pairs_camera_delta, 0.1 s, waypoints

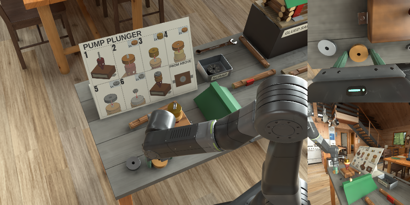R 21 200 1022, 0 60 80, 91 -33 24, 71. Base. Camera 952, 1 -60 -80

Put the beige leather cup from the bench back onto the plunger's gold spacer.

position x=+0 y=+0 z=+0 rotation rx=+0.0 ry=+0.0 rz=+0.0 grip=-30 | base forward=+0 left=+0 turn_left=+0.0
